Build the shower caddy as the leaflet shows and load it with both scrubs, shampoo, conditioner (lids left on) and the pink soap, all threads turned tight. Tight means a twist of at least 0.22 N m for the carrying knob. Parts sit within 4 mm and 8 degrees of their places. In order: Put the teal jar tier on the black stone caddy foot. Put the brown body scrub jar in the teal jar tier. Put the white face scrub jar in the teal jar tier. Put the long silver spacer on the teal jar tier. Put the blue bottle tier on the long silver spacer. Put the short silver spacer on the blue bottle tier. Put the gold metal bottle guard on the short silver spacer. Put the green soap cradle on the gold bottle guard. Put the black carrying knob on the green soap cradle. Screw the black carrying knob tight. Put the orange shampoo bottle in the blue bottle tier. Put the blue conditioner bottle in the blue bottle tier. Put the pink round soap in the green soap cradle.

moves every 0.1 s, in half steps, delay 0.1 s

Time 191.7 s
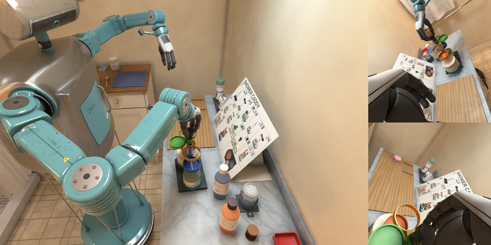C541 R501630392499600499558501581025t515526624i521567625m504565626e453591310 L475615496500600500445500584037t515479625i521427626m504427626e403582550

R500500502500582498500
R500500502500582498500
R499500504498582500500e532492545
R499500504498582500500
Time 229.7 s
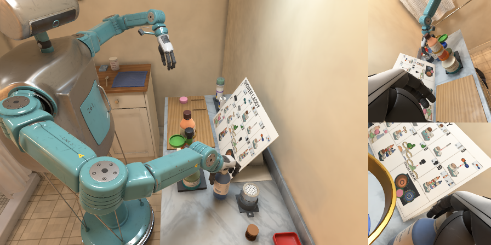C541 R530666368500600500587500549072t515503625i521590626m504590625e455596314 L475615496500600500445500584037t515479625i521427626m504427626e403582550

Rt500504500i500497500m500495500
Rt500504500i500497500m500495500
Rt500504500i500497500m500495500
Rt500504500i500497500m500495500
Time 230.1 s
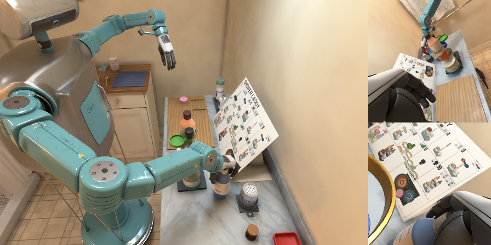C541 R530666368500600500587500548062t515508625i521586626m504583625e455596314 L475615496500600500445500584037t515479625i521427626m504427626e403582550

Rt500504500i500496500m500495500
Rt500504500m500495500
Rt500504500i500496500m500500499
Rt500499500i500496500
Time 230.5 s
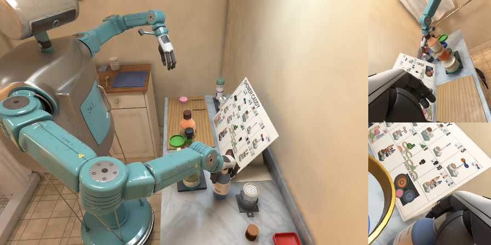C541 R531666368500600500587500548055t515511625i521582626m504579626e455596314 L475615496500600500445500584037t515479625i521427626m504427626e403582550

Ri500495500
Ri500499500
Rt500506499i500497499m500498500
Rt500513499i500494499m500497500
Rt501517498i499490499m500495500
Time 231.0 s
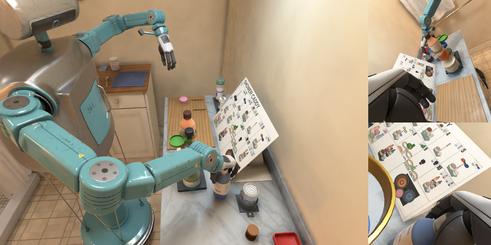C541 R530666368500600500587500548052t515513624i521579625m504580625e455596314 L475615496500600500445500584037t515479625i521427626m504427626e403582550

hold
Rt501516498i499488498m500493499
hold
hold
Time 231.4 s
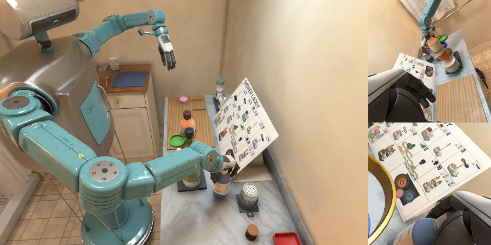C541 R530666368500600500587500549050t516514624i521578625m504579625e455596314 L475615496500600500445500584037t515479625i521427626m504427626e403582550

R500490500
R500478500
R502462500
R500452500
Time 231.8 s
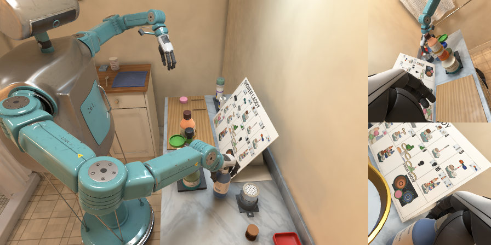C541 R531663368500600500588500548050t516514624i521578625m504578625e455595314 L475615496500600500445500584037t515479625i521427626m504427626e403582550

R500438502
R500426502
R500414500
R500408500e498456493
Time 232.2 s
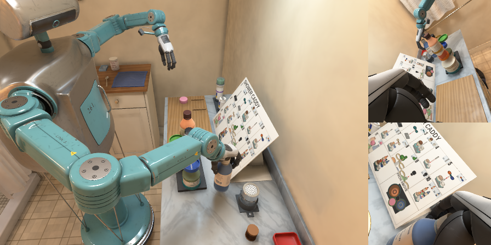C541 R531650368500600500588500548050t516514624i521578625m504578625e454590312 L475615496500600500445500584037t515479625i521427626m504427626e403582550

R498404501e499454496
R496404501e497458495
R494404500e497458497
R491406502
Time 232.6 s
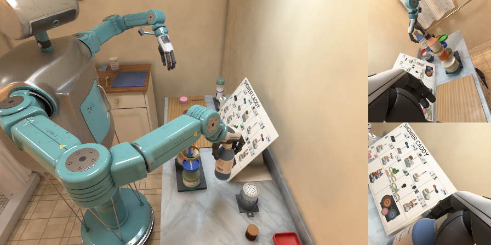C541 R530631368500600500587500548050t516514624i521578625m504578625e453582310 L475615496500600500445500584037t515479625i521427626m504427626e403582550

R482418506
R469434509t500517498i500490499
R457442514
R444448517
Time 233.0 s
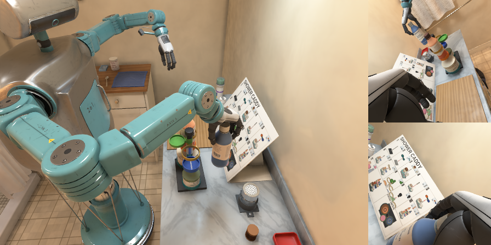C541 R524613370500600500587500548050t515514624i521578625m504578625e451574308 L475615496500600500445500584037t515479625i521427626m504427626e403581550

R435460521
R430470523
R433484526500500500500e483486485
R439492528e488488491
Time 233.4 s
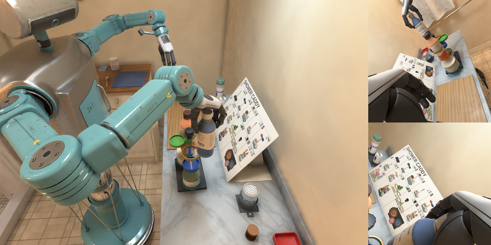C541 R512607374501600500588499548050t515514624i521578626m504578625e448571305 L475615496500600500445500584037t515479625i521427626m504427626e403581550

R450498526e493494494
R461500523500500500500e498496500
R475508516e498494500
R487516511e500500500
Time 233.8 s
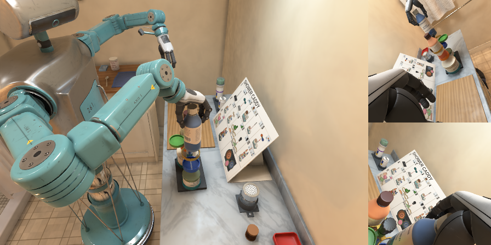C541 R502608379501600500588499548050t515514624i521578626m504578625e446569303 L475615496500600500445500584037t515479625i521427626m504427626e403582550

R495520505
R498524501
R500516500
R500506500
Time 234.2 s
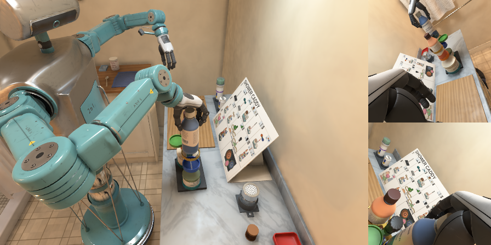C541 R501612380501600500588499548050t515514624i521578626m504578625e446571303 L475615496500600500445500584037t515479625i521427626m504427626e403582550

hold
hold
R500500500
R500502500498500500500
R500502500
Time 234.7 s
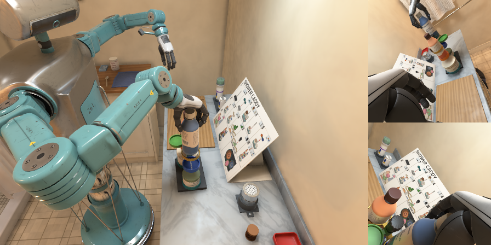C541 R501612380501600500588499548050t515514624i521578626m504578625e446571303 L475615496500600500445500584037t515479625i521427626m504427626e403582550

R500504500498500500500
R500506500
R500508500
R500508500
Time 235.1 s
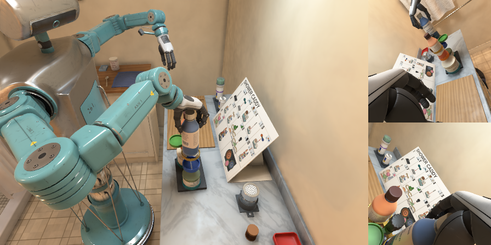C541 R501613380501600499588500548050t515514624i521578626m504578625e446571303 L475615496500600500445500584037t515479625i521427626m504427626e403582550

R500508500
R500510500
R500510500
R500510500
